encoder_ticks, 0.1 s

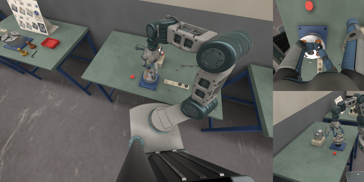R joints 76 -105 16 96 0 68 97, 436 28 154, 0 0 -100, 38 -93 0, 8, tips 0 -14 158, 103 0 153, 0 14 158, -103 0 153. Torso joints 585. Base. Camera 0 158 684, 42 -4 -91, -9 -100 0
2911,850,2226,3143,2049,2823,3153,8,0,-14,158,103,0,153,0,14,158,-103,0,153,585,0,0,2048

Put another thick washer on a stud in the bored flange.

2914,846,2232,3156,2049,2805,3154,0,0,-9,155,103,0,153,0,5,154,-102,0,153,585,0,0,2048
